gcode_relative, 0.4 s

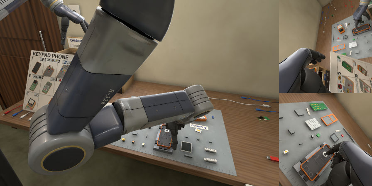R 307 -230 869, -5 -2 -100, 94 35 -5, 61, tips 15 -6 124, 15 98 125, 6 43 74, -10 40 66, -21 39 59. L 429 196 1153, 0 0 -100, -42 91 0, 96, tips 15 12 123, 21 -106 124, 4 -106 125, -13 -107 122, -28 -104 102. Base. Camera -141 -245 1294, 83 25 -49, 29 -96 1

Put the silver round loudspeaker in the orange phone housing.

T1 G91 G1 X0.5 Y1.9 Z-6.3 A0.0 B0.0 C0.0 S61.2
